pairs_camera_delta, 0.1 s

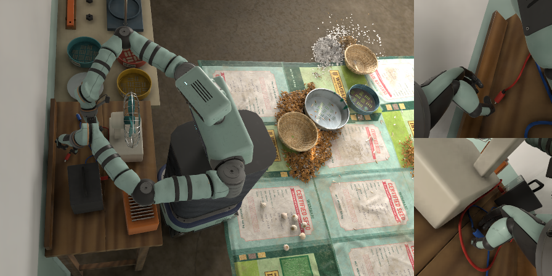R -461 -6 1565, -21 45 87, 24 88 -40, 30, tips 13 18 104, 18 61 106, 4 60 105. L -544 49 1469, -27 62 74, 92 40 0, 13, tips 14 -21 90, 14 -58 92, 5 -36 62. Base. Camera 1469, 20 -45 -87

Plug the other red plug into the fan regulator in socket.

R: position x=+1 y=-2 z=-3 grip=+1 thumb thumb_x=+0 thumb_y=+0 thumb_z=+0 index index_x=+0 index_y=+0 index_z=+0 middle middle_x=+0 middle_y=+0 middle_z=+0 | L: grip=-1 thumb thumb_x=+0 thumb_y=+0 thumb_z=+0 index index_x=+0 index_y=+0 index_z=+0 middle middle_x=+0 middle_y=+0 middle_z=+0 | base forward=+0 left=+0 turn_left=+0.0
